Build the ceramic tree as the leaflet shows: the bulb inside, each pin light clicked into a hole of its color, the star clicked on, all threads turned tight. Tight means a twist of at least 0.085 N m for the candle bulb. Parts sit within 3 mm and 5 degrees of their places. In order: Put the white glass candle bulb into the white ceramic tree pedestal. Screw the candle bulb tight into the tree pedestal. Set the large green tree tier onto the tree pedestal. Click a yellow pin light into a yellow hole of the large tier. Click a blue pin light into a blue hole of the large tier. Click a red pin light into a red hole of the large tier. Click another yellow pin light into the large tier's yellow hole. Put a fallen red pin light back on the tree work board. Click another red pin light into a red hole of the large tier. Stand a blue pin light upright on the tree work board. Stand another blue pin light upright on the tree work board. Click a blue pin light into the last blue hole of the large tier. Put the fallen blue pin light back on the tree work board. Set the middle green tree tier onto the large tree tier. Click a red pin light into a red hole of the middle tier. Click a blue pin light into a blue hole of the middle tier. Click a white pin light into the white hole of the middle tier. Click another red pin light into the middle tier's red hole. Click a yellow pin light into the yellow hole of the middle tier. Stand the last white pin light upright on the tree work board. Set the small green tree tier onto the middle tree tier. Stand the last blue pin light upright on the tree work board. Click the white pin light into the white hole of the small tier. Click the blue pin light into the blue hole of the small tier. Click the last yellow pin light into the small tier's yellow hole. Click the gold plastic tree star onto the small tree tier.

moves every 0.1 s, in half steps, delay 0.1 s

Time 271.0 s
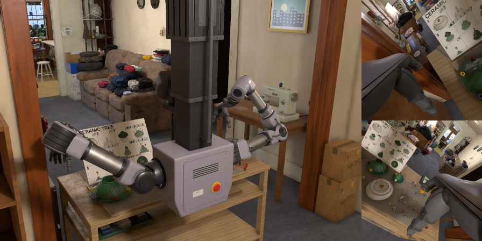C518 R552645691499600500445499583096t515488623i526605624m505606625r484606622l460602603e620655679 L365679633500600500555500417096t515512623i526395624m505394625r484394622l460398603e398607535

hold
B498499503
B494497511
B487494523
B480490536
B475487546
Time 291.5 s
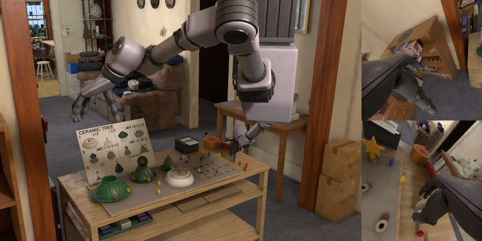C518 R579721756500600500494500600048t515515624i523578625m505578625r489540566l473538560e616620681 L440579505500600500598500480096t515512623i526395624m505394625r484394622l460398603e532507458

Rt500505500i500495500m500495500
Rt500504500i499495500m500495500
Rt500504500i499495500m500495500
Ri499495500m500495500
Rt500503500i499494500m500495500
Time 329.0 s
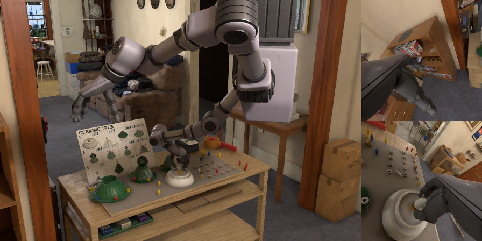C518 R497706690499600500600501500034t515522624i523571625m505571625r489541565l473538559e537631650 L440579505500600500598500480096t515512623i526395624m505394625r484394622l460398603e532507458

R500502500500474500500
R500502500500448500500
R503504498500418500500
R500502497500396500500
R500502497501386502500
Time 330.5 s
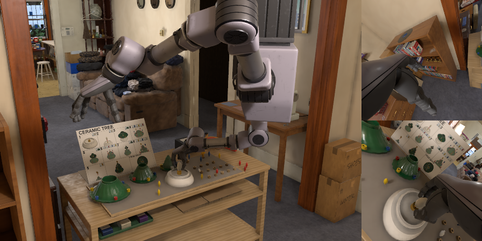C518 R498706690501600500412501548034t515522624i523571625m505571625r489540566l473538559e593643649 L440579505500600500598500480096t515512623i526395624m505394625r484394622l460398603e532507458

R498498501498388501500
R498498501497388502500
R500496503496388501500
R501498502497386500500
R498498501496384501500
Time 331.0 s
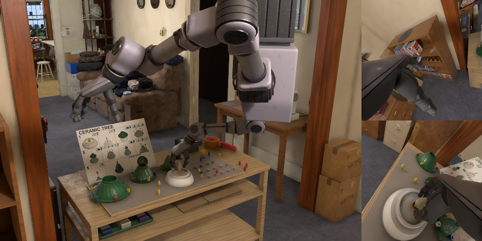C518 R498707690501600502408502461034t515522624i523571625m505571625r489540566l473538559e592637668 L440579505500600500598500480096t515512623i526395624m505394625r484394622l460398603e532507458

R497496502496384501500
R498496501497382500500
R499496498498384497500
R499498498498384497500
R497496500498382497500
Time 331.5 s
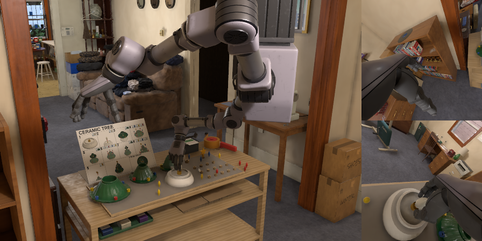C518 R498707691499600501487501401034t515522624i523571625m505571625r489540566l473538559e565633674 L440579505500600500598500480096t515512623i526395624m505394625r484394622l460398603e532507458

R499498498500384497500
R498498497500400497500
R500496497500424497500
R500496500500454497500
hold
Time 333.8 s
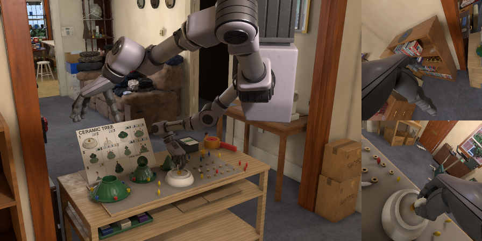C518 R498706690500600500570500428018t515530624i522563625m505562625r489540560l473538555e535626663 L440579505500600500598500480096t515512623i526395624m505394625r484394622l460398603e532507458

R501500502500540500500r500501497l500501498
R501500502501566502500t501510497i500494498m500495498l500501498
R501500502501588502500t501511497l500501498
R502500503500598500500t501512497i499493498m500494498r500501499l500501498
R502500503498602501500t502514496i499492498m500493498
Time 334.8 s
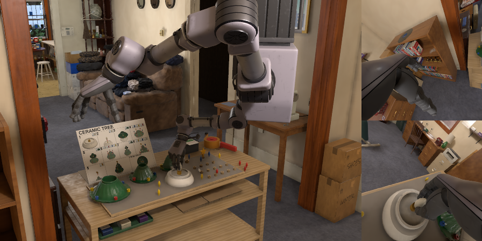C518 R498706690501600500446501416017t515530624i522563626m505562625r488542556l472540551e574634675 L440579505500600500598500480096t515512623i526395624m505394625r484394622l460398603e532507458

R502500499500602503500
R503502500500602503500
R502502499501602502500
R502502499501602502500
R500502500501600502500
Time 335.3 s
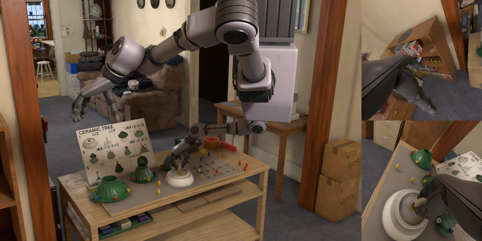C518 R498706690501600499400501491017t515530624i522563626m505562625r488543555l472540551e594638665 L440579505500600500598500480096t515512623i526395624m505394625r484394622l460398603e532507458

R502502499502602499500
R500502500502602499500
R500502500502602499500
R502502499503600498500
R500502500503602498500
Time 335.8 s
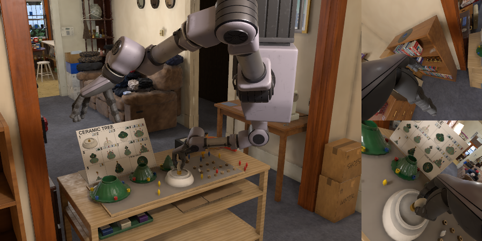C518 R497706690500600498431501573017t515530624i522563626m505562625r488543555l472540551e590644644 L440579505500600500598500480096t515512623i526395624m505394625r484394622l460398603e532507458

R500502500503602498500
R500500500502604499500
R500500500502602499500
R500502500502602499500
R499500498500600497500
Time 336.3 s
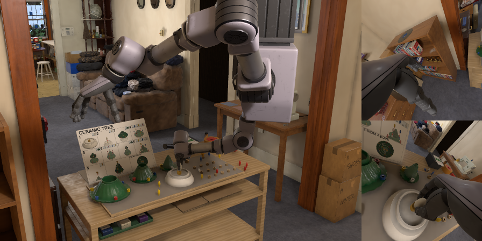C518 R497706690499600499516501599017t515530624i522562625m505561625r488543555l472540551e569645636 L440579505500600500598500480096t515512623i526395624m505394625r484394622l460398603e532507458

R500500500500600497500
R498500501499602498500
R500500500499602498500
R500500500499600498500
R500500500499586498500
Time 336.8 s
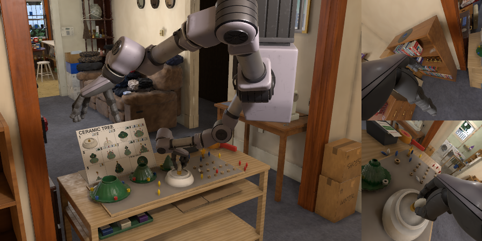C518 R497707690499600500587501549017t515530624i522562625m505561625r488543555l472540551e546638643 L440579505500600500598500480096t515512623i526395624m505394625r484394622l460398603e532507458

R500500500499570498500
R500500500499542498500
hold
hold
Rt502512497i499493498m500495498
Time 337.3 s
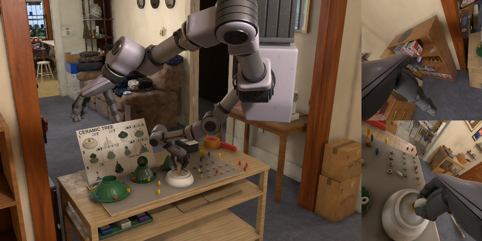C518 R497707690500600500600500501017t515530624i522562625m505561625r488543555l472540551e536631650 L440579505500600500598500480096t515512623i526395624m505394625r484394622l460398603e532507458

Rt501505499i500497499m500498499
Rt500499500i500501500m500501500
hold
Rt500499500i500501500
Rt500499500i500501500m500501500
Rt500498500i500502500m500502500
Rt500494500i501507500m500508500r500499502l500499502
Rm500508500r500499505l500499504
Rm500506500r500499506l500499504
Rt500499500m500502500r500499505l500499505
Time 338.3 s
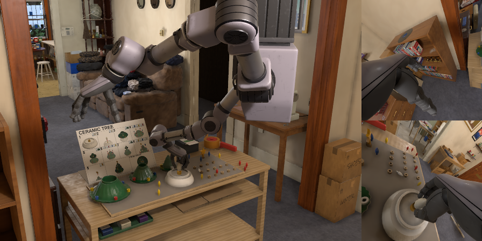C518 R497707690500600500600500501033t514523624i523571626m505571625r488542559l473539553e536631650 L440579505500600500598500480096t515512623i526395624m505394625r484394622l460398603e532507458

Rr500499505l500499504
Rr500499504l500499504
R500500500500480500500r500499503
R498500501500454500500
R499502498500422500500r500500501
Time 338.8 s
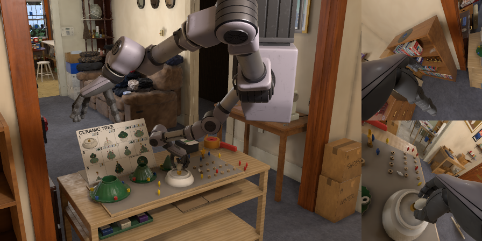C518 R497706691500600500600500506034t514522624i523571626m505571625r489540565l473538559e537632649 L440579505500600500598500480096t515512623i526395624m505394625r484394622l460398603e532507458

R499502498500398500500
R502502496500388500500
R502500499501384502500
R502500499501382502500
R503500498501386502500
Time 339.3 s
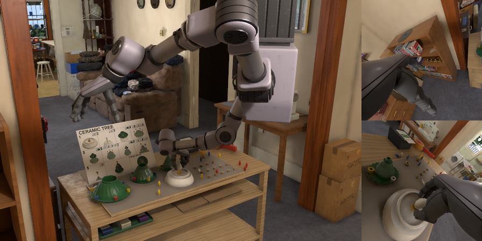C518 R497707690500600499551501586034t514522624i523571626m505571625r489540566l473538559e561643637 L440579505500600500598500480096t515512623i526395624m505394625r484394622l460398603e532507458

R500500497501384502500
R502500499501382502500
R500500500500382503500
R503500500500382503500
R503498500500384503500
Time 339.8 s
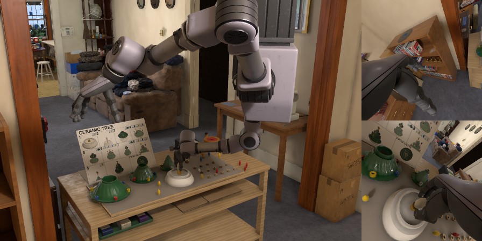C518 R497707690502600499461501592034t514522624i523571626m505571625r489540566l473538559e582646638 L440579505500600500598500480096t515512623i526395624m505394625r484394622l460398603e532507458

R503498500500384503500
R501498502498384504500
R501498502497386502500
R500498503497388502500
R498496501497390502500
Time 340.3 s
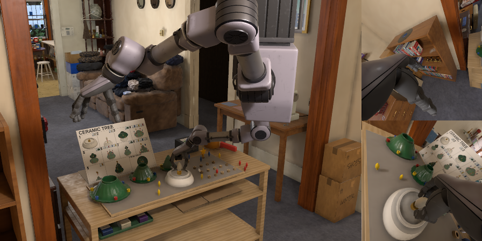C518 R498707690501600501401501513034t514522624i523571626m505571625r489540566l473538559e595640658 L440579505500600500598500480096t515512623i526395624m505394625r484394622l460398603e532507458

R498496501497388500500
R498496501497386500500
R498496501496384501500
R500498500496384498500
R497498500496382498500
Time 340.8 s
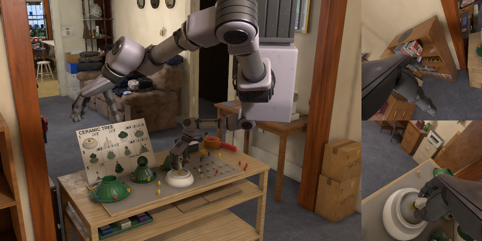C518 R498707690500600501445501417034t514522624i523571626m505571625r489540566l473538559e573634675 L440579505500600500598500480096t515512623i526395624m505394625r484394622l460398603e532507458

R497496500497384500500
R497496500499382498500
R497498500500380497500
R498496497499396496500
R500496497501418494500
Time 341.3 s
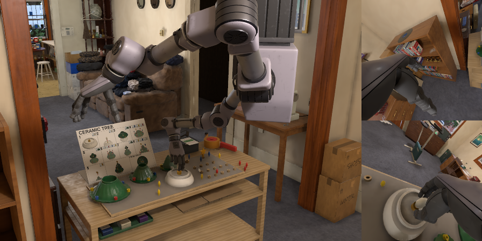C518 R498707691498600500544501410034t514522624i523571626m505571625r489540566l473538559e541627666 L440579505500600500598500480096t515512623i526395624m505394625r484394622l460398603e532507458

R500498497502446496500
R499498498
R500498500502494499500
hold
hold
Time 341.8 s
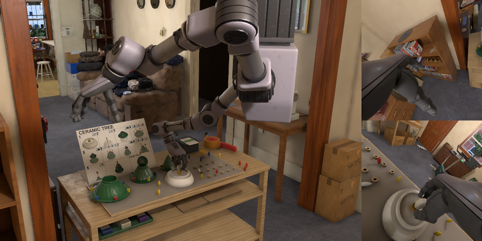C518 R498706691500600500570500429034t514522624i523571626m505571625r489540566l473538559e536626663 L440579505500600500598500480096t515512623i526395624m505394625r484394622l460398603e532507458

Ri500498500m500499500
Rt501503501i500495500m500496500
R500500500t501507501i499492500m500492500
Rt500510500
Rt500506500i499493500m500494500
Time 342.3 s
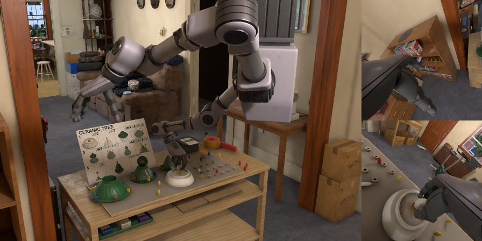C518 R498706690500600500570500429028t515525625i522567626m505568626r489540566l473538559e536626663 L440579505500600500598500480096t515512623i526395624m505394625r484394622l460398603e532507458

Rm500495500
Rt501506498i500496499m500498499
Rt501512496i500495497m500496497r500500497l500500498
Rt502516495i499493497m500495497
R500500500500514500500r500500497l500500497
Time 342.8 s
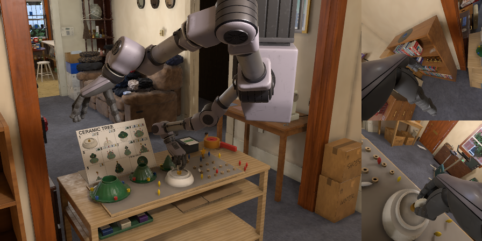C518 R498707690500600500570500429018t515530624i522563625m505563625r489540564l473538558e536626663 L440579505500600500598500480096t515512623i526395624m505394625r484394622l460398603e532507458

R500500500500536500500m500494498r500500497
R500500500500562500500i499492498l500500498
R500500500498584501500t501514496r500500497l500500498
R501500502498596501500
R500500500498600501500r500501497l500501498
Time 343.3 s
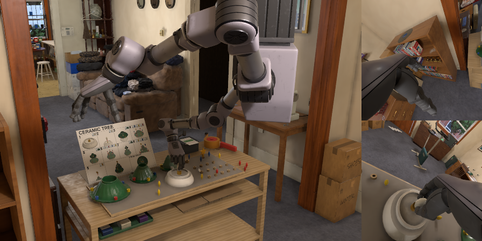C518 R498707690500600501519500402017t515531624i522563625m505563625r489540560l473538555e549630670 L440579505500600500598500479096t515512623i526395624m505394625r484394622l460398603e532507458

R500500500498600501500
R502500499500604503500r500501497l500501498
R502500499500604503500
R500500500500602503500
R500500500500600503500t502514496m500493497r500501499l500501498
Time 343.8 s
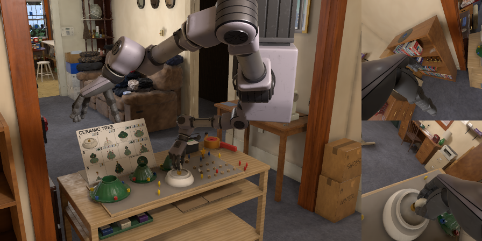C518 R498707690501600500442501419017t514531624i522563625m505563625r488541556l473539552e573634675 L440579505500600500598500480096t515512623i526395624m505394625r484394622l460398603e532507458

R500500500501602502500
R500500500501602502500
R501500502501602502500
R501500502501604502500
R500500500503604500500
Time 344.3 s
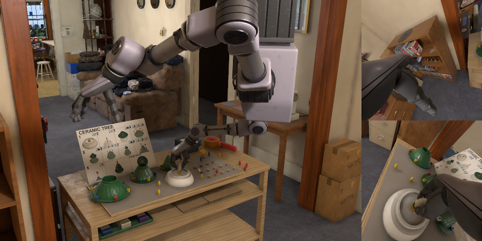C518 R498707690501600499400501496017t515531624i522563626m505563625r488542556l472540551e593638666 L440579505500600500598500480096t515512623i526395624m505394625r484394622l460398603e532507458

R500500500503602500500
R500500500503602500500
R500500500504600499500
R500500500503602498500
R500500500503602498500
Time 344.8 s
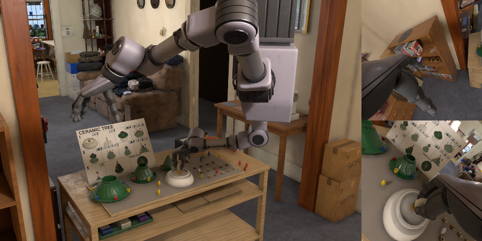C518 R497707690500600498443501582017t515531624i522563626m505563625r488542556l472540551e587645641 L440579505500600500598500480096t515512623i526395624m505394625r484394622l460398603e532507458

R501500502503600498500
R501502502502602499500
R501502502502600499500
R501500502500600497500
R501500502500600497500
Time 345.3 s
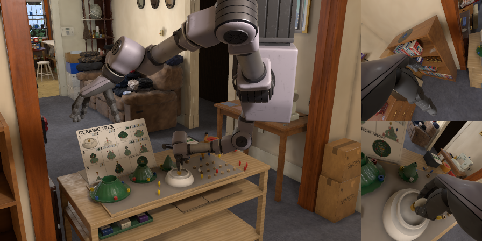C518 R497707690499600499528501596017t515531624i522563626m505563625r488542556l472540551e566644636 L440579505500600500598500480096t515512623i526395624m505394625r484394622l460398603e532507458

R501500502500602497500
R501500502500602497500
R501500502499602498500
R503500500499600498500
R503500500499590498500
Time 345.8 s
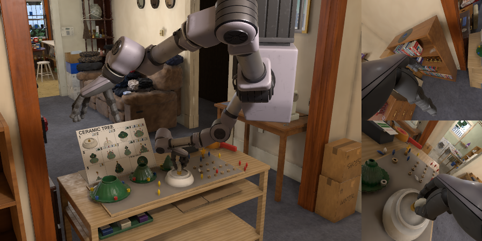C518 R497707690499600500593501536017t515530624i522562626m505563625r488542556l472540551e543636645 L440579505500600500598500480096t515512623i526395624m505394625r484394622l460398603e532507458

R503500500499570498500
R502500499499544498500
R502500499500520500500
hold
R500500500500500500500
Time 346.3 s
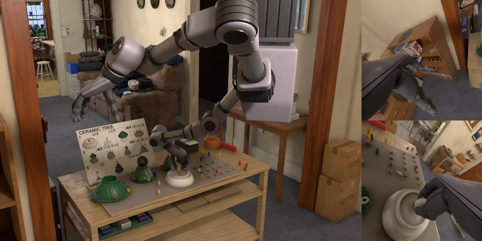C518 R497707690500600500600500500017t515530624i522562625m505562625r488542556l472540551e536631650 L440579505500600500598500480096t515512623i526395624m505394625r484394622l460398603e532507458

R500500500
Rt501513496m500495498r500501500
Rt500506498i500496499m500498499
Rt500499500i500501500m500499500r500499500
Rm500501500r500499500
Ri500501500
Rt500499500i500501500m500501500
Ri500502500m500502500
Rt500495500i501506500m500506500r500500501l500500501
Rt500494500i501507500m500507500r500499505l500499504
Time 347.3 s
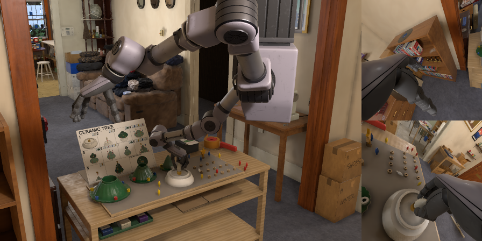C518 R497707690500600500600500501023t515527624i522565626m505565625r488542556l472540551e536631650 L440579505500600500598500480096t515512623i526395624m505394625r484394622l460398603e532507458

Rt500496500m500505500r500498507l501498506
Ri500502500r500498507l501498506
Rr500499505l500499504
Rr500500503l500500503
R500500500500484500500r500500502l500500502
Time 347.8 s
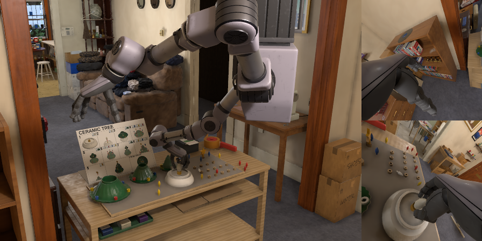C518 R497707690500600500600500501033t515523624i523571626m505571625r489540564l473538557e536631650 L440579505500600500598500480096t515512623i526395624m505394625r484394622l460398603e532507458

R500500500500460500500
R500502497500432500500r500500501
R500502497500406500500
R500502497500390500500
R502502499500388500500
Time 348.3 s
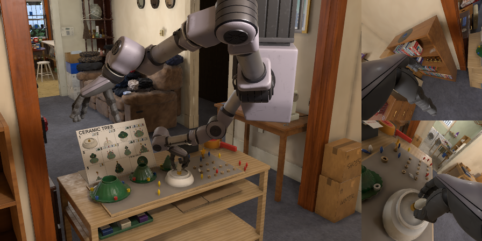C518 R497707690500600499590500545033t515523624i523571626m505571625r489540566l473538559e544637644 L440579505500600500598500480096t515512623i526395624m505394625r484394622l460398603e532507458

R500500500501388502500
R502500499501388502500
R502500499501386502500
R502500499501384502500
R502500499500388503500
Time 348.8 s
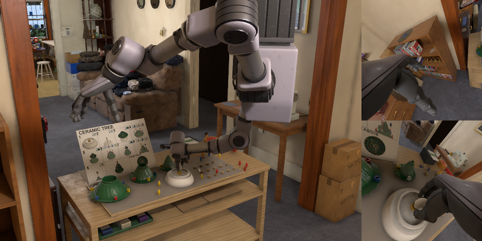C518 R497707690501600499509501600033t515523624i523571626m505571625r489540566l473538559e570645636 L440579505500600500598500480096t515512623i526395624m505394625r484394622l460398603e532507458

R502500499500388503500
R501498502500384503500
R502498499500384503500
R500498500498388504500
R500498500497386502500
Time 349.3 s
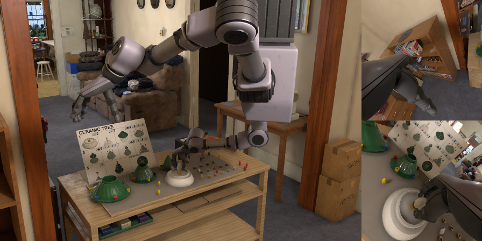C518 R498707690502600500420501560033t515523624i523571626m505571625r489540566l473538559e591644646 L440579505500600500598500480096t515512623i526395624m505394625r484394622l460398603e532507458

R500498503497386502500
R500498503497384502500
R500498503498386501500
R498496501497386500500
R498496501496386501500
